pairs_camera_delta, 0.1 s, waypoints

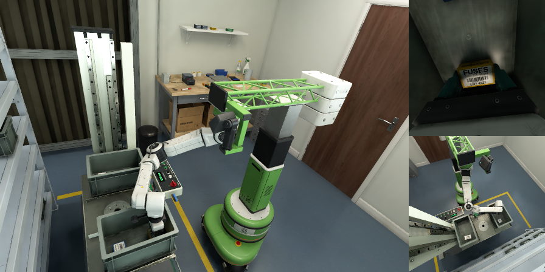R -233 462 1031, -15 85 51, -46 -51 73, 69. Camera 986, 13 -85 -52

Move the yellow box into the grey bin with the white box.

position x=-1 y=+0 z=+0 grip=-37
